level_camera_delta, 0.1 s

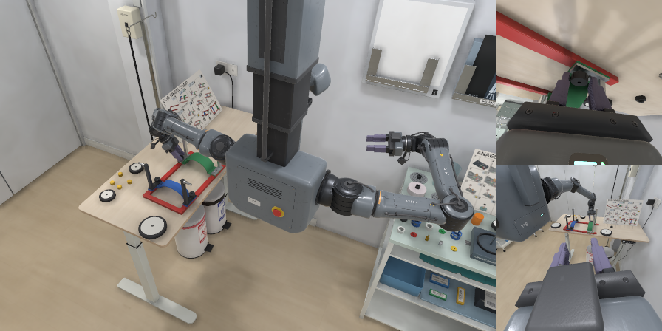R 491 923 1190, -97 14 22, 19 -17 97, 44. L -380 1292 1558, 50 87 -6, 11 0 99, 37. Base. Camera 2228, 0 66 75, 100 1 0

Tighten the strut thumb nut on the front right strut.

R500500500500500500500 L500500500 B500500500
